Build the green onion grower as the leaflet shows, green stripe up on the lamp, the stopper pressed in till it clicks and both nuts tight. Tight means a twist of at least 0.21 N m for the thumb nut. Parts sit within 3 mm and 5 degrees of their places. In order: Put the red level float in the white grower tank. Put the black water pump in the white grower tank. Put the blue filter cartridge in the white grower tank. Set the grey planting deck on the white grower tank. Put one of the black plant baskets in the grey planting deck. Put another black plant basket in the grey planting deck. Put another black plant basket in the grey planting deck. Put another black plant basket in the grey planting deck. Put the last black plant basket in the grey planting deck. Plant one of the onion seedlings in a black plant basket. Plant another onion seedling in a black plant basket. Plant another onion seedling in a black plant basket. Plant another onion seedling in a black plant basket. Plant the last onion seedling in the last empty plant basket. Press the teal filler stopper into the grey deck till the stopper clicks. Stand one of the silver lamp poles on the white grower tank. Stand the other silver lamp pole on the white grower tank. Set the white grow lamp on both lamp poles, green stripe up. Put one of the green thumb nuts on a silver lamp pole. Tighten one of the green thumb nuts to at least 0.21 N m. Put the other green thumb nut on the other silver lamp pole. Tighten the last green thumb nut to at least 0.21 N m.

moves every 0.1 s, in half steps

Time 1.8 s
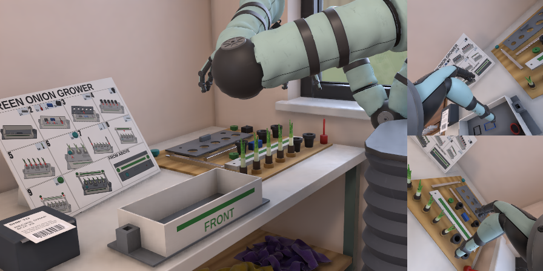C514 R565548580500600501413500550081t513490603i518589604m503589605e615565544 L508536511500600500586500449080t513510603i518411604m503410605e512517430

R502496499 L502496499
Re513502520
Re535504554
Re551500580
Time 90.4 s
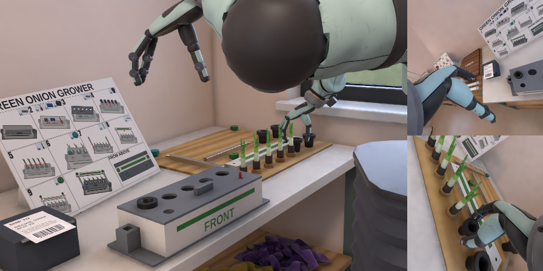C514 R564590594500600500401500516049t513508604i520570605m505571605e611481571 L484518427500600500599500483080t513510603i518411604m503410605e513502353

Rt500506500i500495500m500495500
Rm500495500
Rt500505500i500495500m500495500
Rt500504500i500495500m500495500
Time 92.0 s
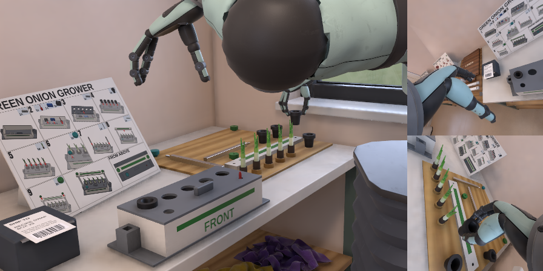C514 R564566594500600501400500501032t513517604i520561606m505562605e622470565 L485518427500600500599500483080t513510603i518411604m503410605e513502353

R488400479497472499500
R477410462497468499500
R467432445498464501500
R459454433498464501500
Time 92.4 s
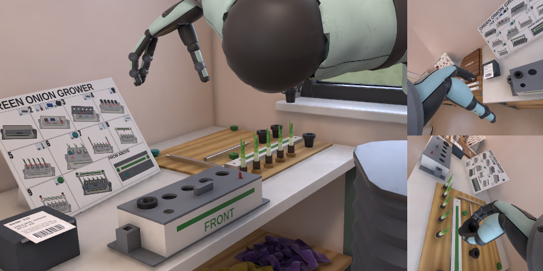C514 R558549585500600501403500476032t513517604i520561606m505562605e626461560 L484519427500600500599500483080t513510603i518411604m503410605e513502354

R452476425498464501500
R448490416498462501500
R446500412498464501500
R444508409498464501500
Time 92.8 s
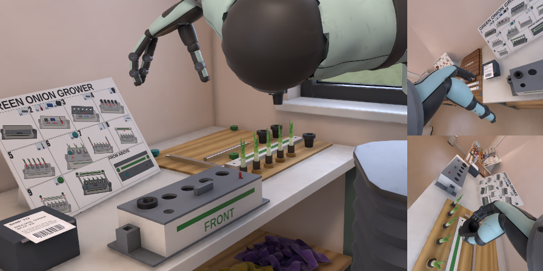C514 R546549567500600501413500451032t513517604i520561606m505562605e622462562 L484519427500600500599500483080t513510603i518411604m503410605e513502354

R442512410498464501500
R440512413500466500500
R440512413500466500500
R442512414498466501500
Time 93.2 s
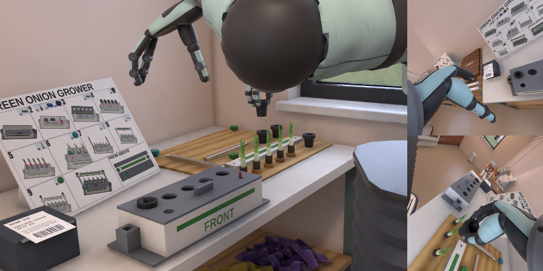C514 R532552548500600500430500429032t513517604i520561606m505562605e612473568 L484519427500600500599500483080t513510603i518411604m503410605e513502354

R442512414499466503500
R441512412501466502500
R443512411501466502500
R446512412501466502500
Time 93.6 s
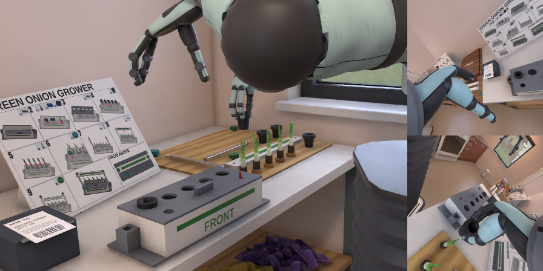C514 R519556530500600500451500413032t513517604i520561606m505562605e597490572 L484519427500600500599500483080t513510603i518411604m503410605e513502354

R446512412500464500500
R442512414498464501500
R442512414499466503500
R444510413501466502500
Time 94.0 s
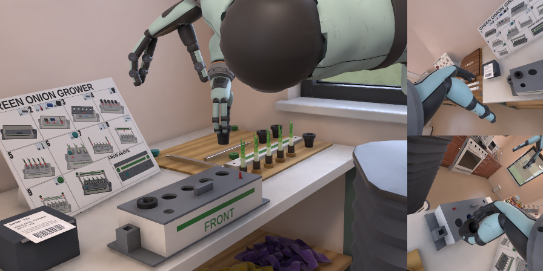C514 R506559511500600499476499403032t513517604i520561606m505562605e575502567 L484519427500600500599500483080t513510603i518411604m503410605e513502354

R443510411501466502500
R443510411501466502500
R444512413501466502500
R445514415501466502500
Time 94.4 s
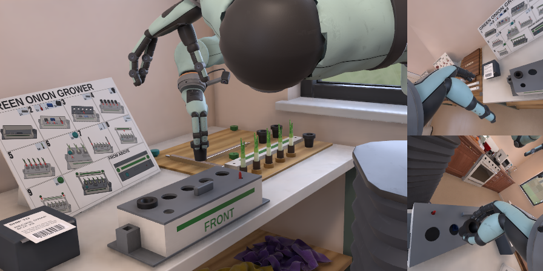C514 R493563492500600500504500400032t513517604i520561606m505562605e553508553 L484519427500600500599500483080t513510603i518411604m503410605e513502354

R445516415501466502500
R443516416499466503500
R448520422499468503500
R458522435501474502500
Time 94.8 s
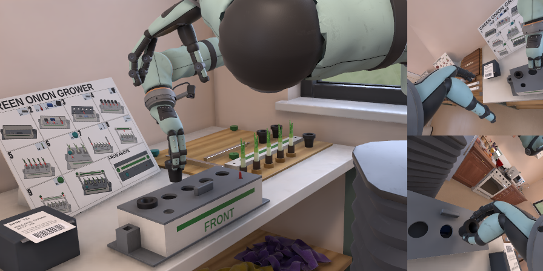C514 R480568474501600499529499404032t513517604i520560606m505562605e536510529 L484519427500600500599500483080t513510603i518411604m503410605e513502354

R473520459501482502500
R489516481501490502500
R500508496
R503502503499500503500
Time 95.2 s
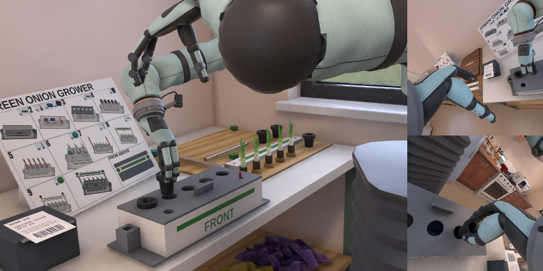C514 R477571470500600499535499406032t513517604i520560606m505562605e532511517 L484519426500600500599500483080t513510603i518411604m503410605e513502353

R503498503499500503500
hold
R503498501
R506504504
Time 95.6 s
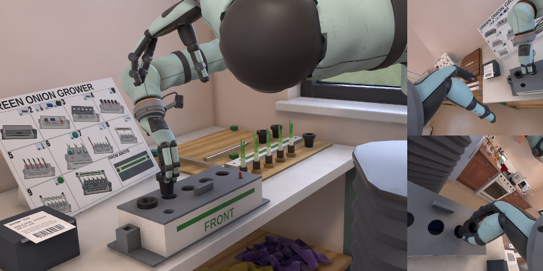C514 R477571470499600499536499407032t513517604i520560606m505562605e532512517 L484519427500600500599500483080t513510603i518411604m503410605e513502353

R507510506499500503500
R504518505
R503524503
R505528502
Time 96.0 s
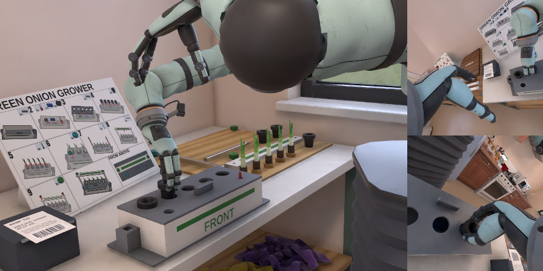C514 R478577471498600499536499407032t513517604i520560606m505562605e532514517 L484519427500600500599500483080t513510603i518411604m503410605e513502353

R504526500
R503518501
R504512500t501510498i500495499m500494498
R504506500t500503500i500498500m500498500
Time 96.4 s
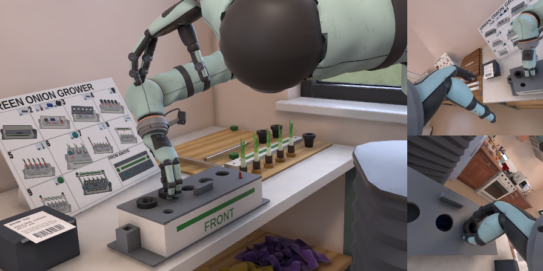C514 R478580471498600498536499407032t513516604i520560605m505562605e533516515 L484518427500600500599500483080t513510603i518411604m503410605e513502353

Rt500499500i500501500m500501500
Rt500499500i500502500m500502500
Rt500499500i500503500m500503500
Rt500498500i500504500m500503500
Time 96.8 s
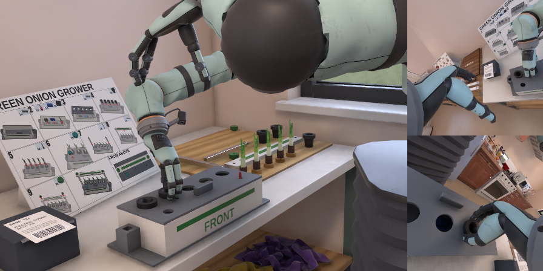C514 R478580471498600499536499407034t513515604i520561605m505563605e532517515 L485519427500600500599500483080t513510603i518411604m503410605e513502354

Rt500494500i500509500m500506500
Rt500490500i500512500m500509500
Rt500488500i500512500m500509500
Rt500489500i500510500m500508500
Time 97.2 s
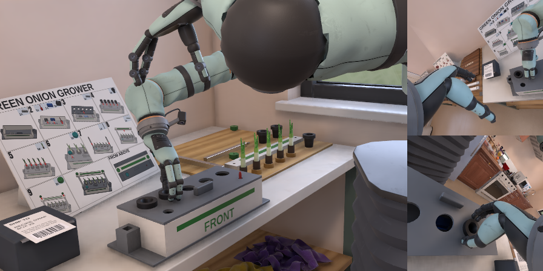C514 R478580471498600499536499407050t513508604i520571605m505571605e532517515 L484519427500600500599500483080t513510603i518411604m503410605e513502354

Rt500492500
Rt500494500
R503500501t500499500i499500500m500500501
R503478501500498500500t500506500i500498500m500499500
R505452502500494500500t500513500i500494500m500495500
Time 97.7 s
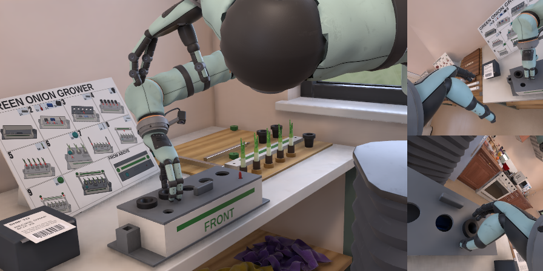C514 R478579471498600499536499407057t513505604i520575605m505574605e532516516 L484519427500600500599500483080t513510603i518411604m503410605e513502354

R509424511500486500500t501517499i500492500m500493499
R516410526500476500500t501514499i500492500m500493499
R526422548500468500500t500494500i500501500m500501500
R534444568501464497500i500503500m500503501
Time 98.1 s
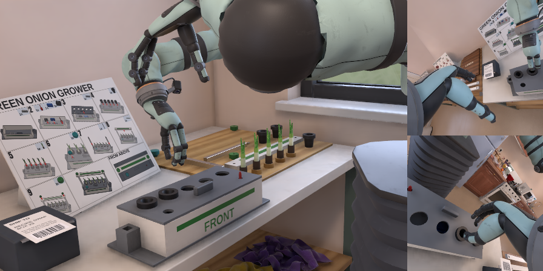C514 R481563477498600499551500414035t514519604i520567605m505567604e532505523 L484519427500600500599500483080t513510603i518411604m503410605e513502353

R539468583501462497500
R541488593499462498500
R544500599501462497500
R546506600502462499500
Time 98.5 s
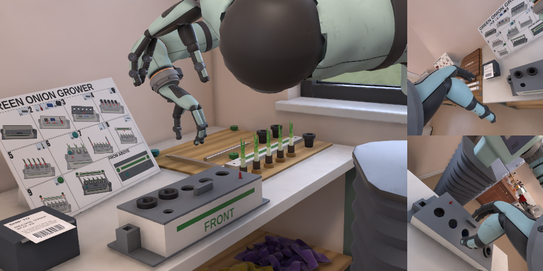C514 R489559497499600498573500432049t513509604i520570605m505570605e536499533 L484519427500600500599500483080t513510603i518411604m503410605e513502353

R548508599502462499500
R546508600501464497500
R544508599501464497500
R541510598502464499500
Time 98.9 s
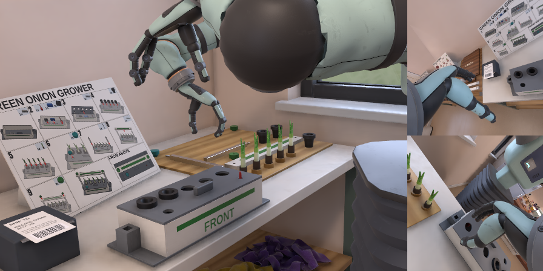C514 R498562519499600498589500455049t513508604i520570605m505570605e543495543 L484518427500600500599500483080t513510603i518411604m503410605e513502353

R542514600502464499500
R544516599502462499500
R545514601502462499500
R545510602502464499500
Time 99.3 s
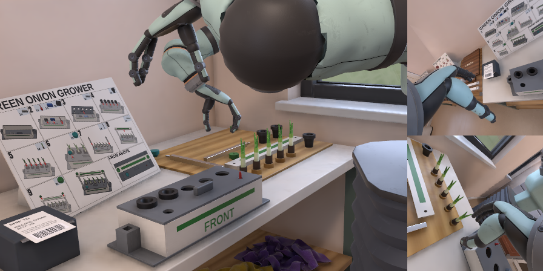C514 R507565541500600498598500481049t513508604i520570605m505570605e549492550 L484519427500600500599500483080t513510603i518411604m503410605e513502353

R544510603502464499500
R542510600502464499500
R543510597503464501500
R546512598503462501500
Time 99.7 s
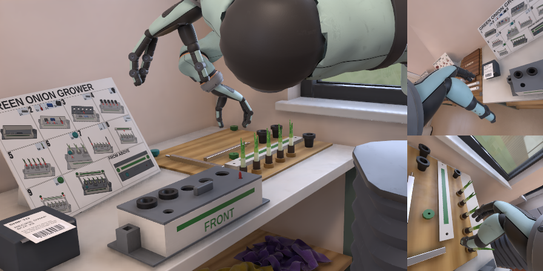C514 R516568563500600498600500508049t513508604i520570605m505570605e556489556 L484519427500600500599500483080t513510603i518411604m503410605e513502353

R545512601502462499500
R544510603502464499500
R545510601503464501500
R544510599503464501500
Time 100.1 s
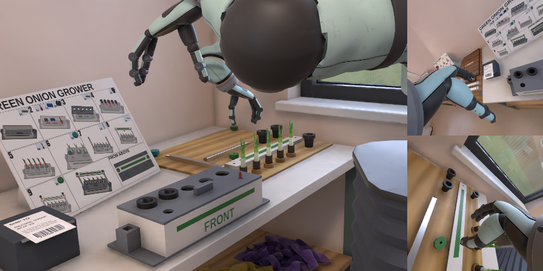C514 R525572586500600498593500536049t513508604i520570605m505570605e564488561 L484519427500600500599500483080t513510603i518411604m503410605e513502353

R546510598503464501500
R546512598503464501500
R546512598503462501500
R544512599503462501500
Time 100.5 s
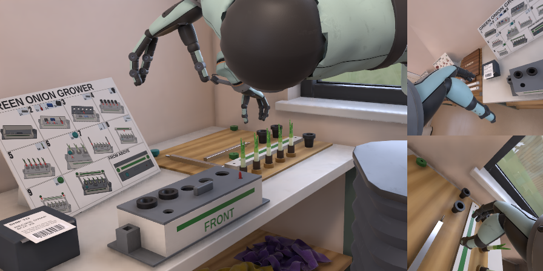C514 R535575607501600499580500560049t513508604i520570605m505570605e572490566 L484519427500600500599500483080t513510603i518411604m503410605e513502353

R540516590503466501500
R534520577503470501500
R521520548503478501500
R512518521503486501500
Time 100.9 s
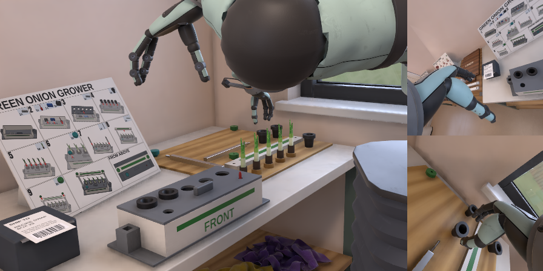C514 R542580623501600499565500576049t513508604i520570605m505570605e576494568 L485518427500600500599500483080t513510603i518411604m503410605e513502353

R507510506
hold
hold
hold
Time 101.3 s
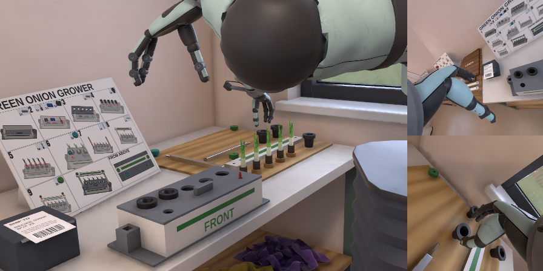C514 R542582624500600500563500577049t513508604i520570605m505570605e577495568 L484519427500600500599500483080t513510603i518411604m503410605e513502353

hold
R503516497
R504534494500498500500
R505532496
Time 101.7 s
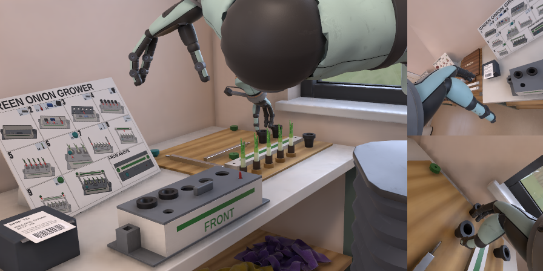C514 R543587624501600500563500578049t513508604i520570605m505570605e576498567 L484519427500600500599500483080t513510603i518411604m503410605e513502353

R503522497500500500500
R504508498
R503500497
R503496497
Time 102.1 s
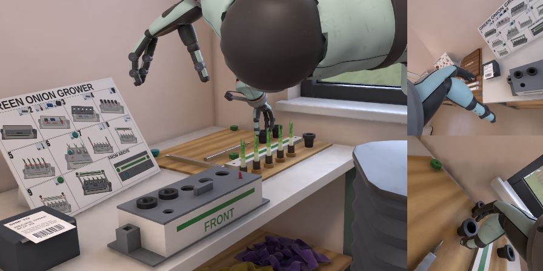C514 R543590624501600500563500578049t513508604i520570605m505570605e575501567 L484519427500600500599500483080t513510603i518411604m503410605e513502353

Rt500504500i500497500m500497500
Rt500506500i500495500m500495500
Ri500495500m500495500
Rt500505500i500495500m500495500
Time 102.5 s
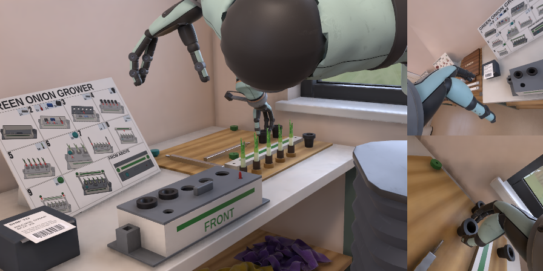C514 R543590624501600500563500578040t513513604i520566605m505566605e575501567 L484519427500600500599500483080t513510603i518411604m503410605e513502353

Rt500504500i500495500m500495500
Rt500504500i500495500m500495500
Rt500499500i500495500m500499500
Rt500502500i500499500m500499500
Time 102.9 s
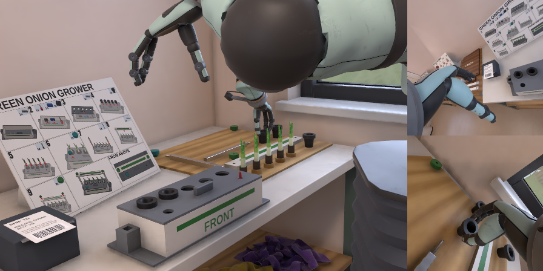C514 R543590624501600500563500578036t513514605i520561605m505563606e575501567 L484519427500600500599500483080t513510603i518411604m503410605e513502353

Rt500508499i500498500m500497499
Rt501514498i500497499m500494498
R501492497t501514497i499495499m500493498
R500476491t501514497i499492498m500492498
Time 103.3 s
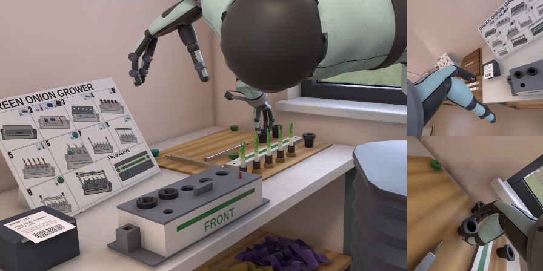C514 R543589624501600500563500578033t513517604i520562605m505562605e575501567 L484519427500600500599500483080t513510603i518411604m503410605e513502353

R496458480500498500500
R483456451500494500500
R471460421500492500500i499493499
R466464408500492500500
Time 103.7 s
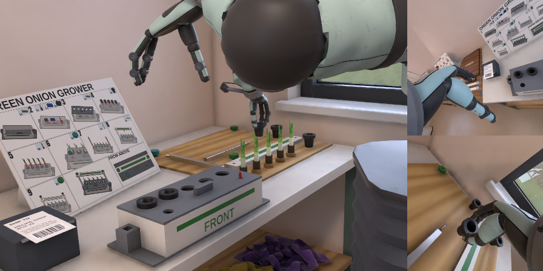C514 R538580612500600501559499581032t513517604i520562605m505561605e578491568 L485518427500600500599500483080t513510603i518411604m503410605e513502353

R464468404497492499500
R463470402497490499500
R464472400500490500500
R464472400500492500500
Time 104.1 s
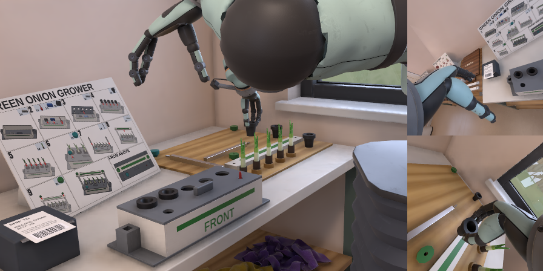C514 R529574590500600501553499585032t513517604i520562605m505561605e576485567 L484519427500600500599500483080t513510603i518411604m503410605e513502354

R465472402497492499500
R463474401497490499500
R461476397499490498500
R463478396499492498500
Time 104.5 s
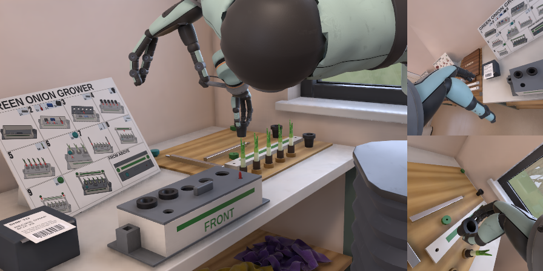C514 R520569568501600500546499589032t513517604i520562605m505561605e568482563 L484519427500600500599500483080t513510603i518411604m503410605e513502354

R465476395500492500500
R465476397500490500500
R466476399497490499500
R466476399497492499500
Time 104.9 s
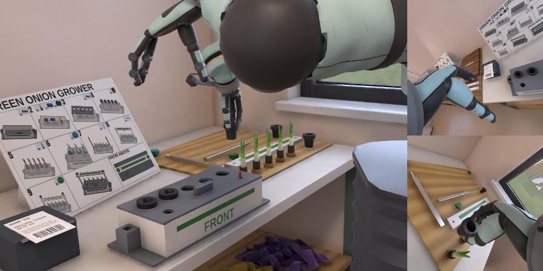C514 R512565546501600500540500592032t513517604i520562605m505561605e557480556 L484519427500600500599500483080t513510603i518411604m503410605e513502354

R464474400500492500500
R463474401500490500500
R465476402500490500500
R466474403498492501500
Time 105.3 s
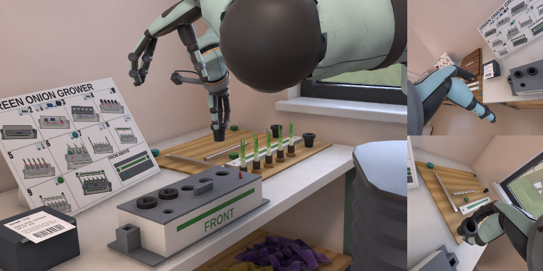C514 R504560524501600501533499594032t513517604i520562605m505561605e545478544 L484519427500600500599500483080t513510603i518411604m503410605e513502354

R466472403498492501500
R462470405500490500500
R461472406500490500500
R462480405498490501500
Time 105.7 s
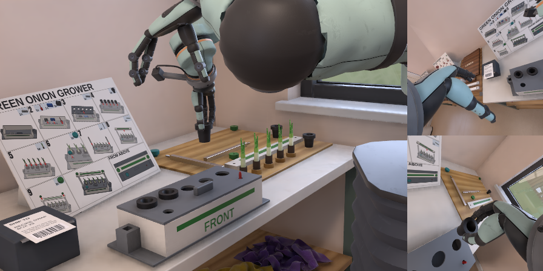C514 R495554503501600501527499596032t513517604i520562605m505561605e535476528 L484519427500600500599500483080t513510603i518411604m503410605e513502354

R463492402498490501500
R465514406498488501500
R469536415499488503500
R481558443499490503500
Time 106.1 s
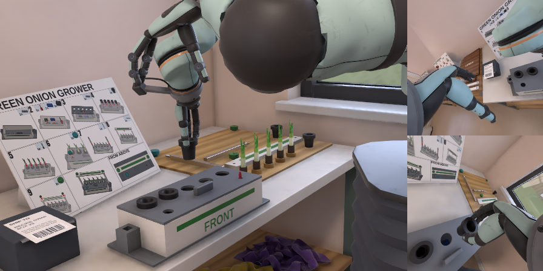C514 R487560483501600500519499598032t513517604i520562605m505561605e528481509 L484519426500600500599500483080t513510603i518411604m503410605e513502354

R493570470499492503500
R500556489e494554485
R503536501
R502516505500498500500
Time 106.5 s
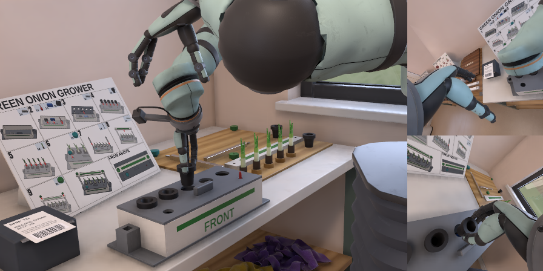C514 R486571480501600500516500599032t513517604i520562605m505560605e527492504 L484519427500600500599500483080t513510603i518411604m503410605e513502353

R503502503500498500500
hold
R503498501
hold
hold
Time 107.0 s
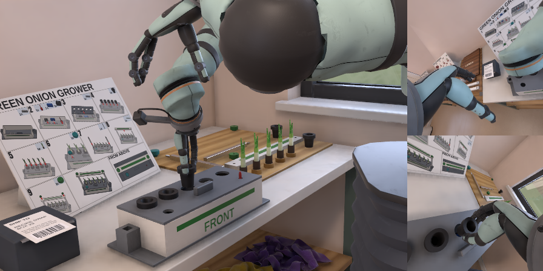C514 R486571480501600500515500599032t513517604i520562605m505560605e527492504 L484519426500600500599500483080t513510603i518411604m503410605e513502353

R504498505
R505498507
hold
R501496502
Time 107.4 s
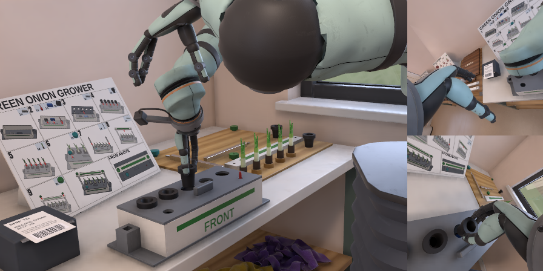C514 R486571481501600500515500599032t513517604i520562605m505560605e527492505 L484519427500600500599500483080t513510603i518411604m503410605e513502353

hold
hold
R503500501
R503504501501502502500
R503514501
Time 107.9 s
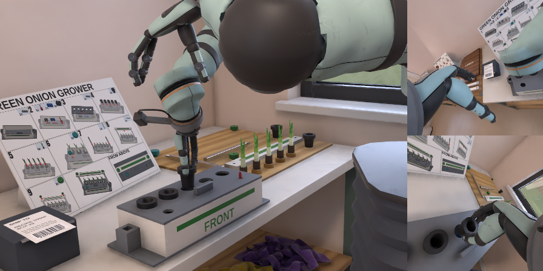C514 R486572481500600501516499599032t513517604i520562605m505560605e527492504 L484519427500600500599500483080t513510603i518411604m503410605e513502353

R503524501
R502528499i499492499m500495499
R502526499
R503520501
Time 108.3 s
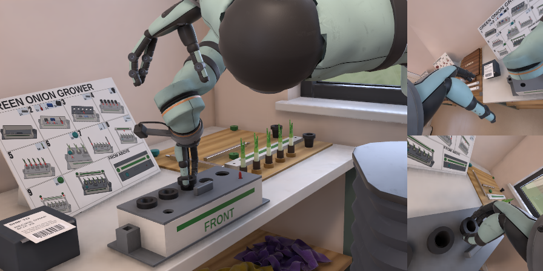C514 R486578481500600501516499599032t513517604i520562606m505561605e527497503 L484519427500600500599500483080t513510603i518411604m503410605e513502353

R503514503t501510499i499494499m500496499
Rt500503500i500498500m500499500
Rt500499500i500501500m500501500
Rt500499500i500502500m500502500
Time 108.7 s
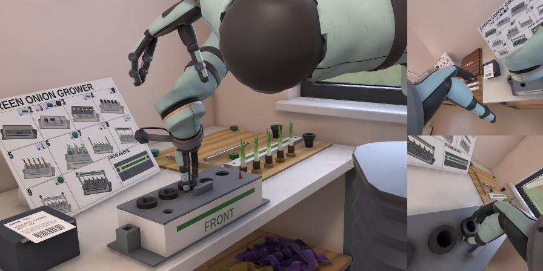C514 R486580481500600501516499599034t513516605i520562606m505561605e527499502 L484519427500600500599500483080t513510603i518411604m503410605e513502353

Rt500499500i500502500m500502500
Rt500498500i500503500m500503500
Rt500494500i500506500m500507500
Rt500491500i500509500m500510500
